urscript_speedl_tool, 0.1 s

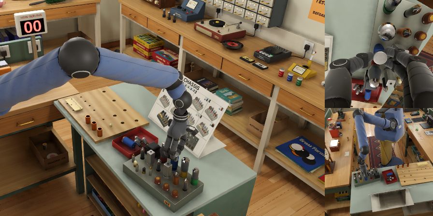R 121 993 1220, -2 100 -3, -59 -4 -81, 22, tips 0 -23 176, 15 22 178, -15 23 177. Base. Camera 1127, 3 53 85, 100 -6 0

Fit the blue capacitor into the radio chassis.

speedl(in_tool([0.001, -0.002, 0.021, 0.00, 0.00, 0.00]), a=5)
rq_move(242)
set_thumb([0.000, 0.000, 0.000])
set_index([0.000, 0.000, 0.000])
set_middle([0.000, 0.000, 0.000])
set_base([0.000, 0.000, 0.00])
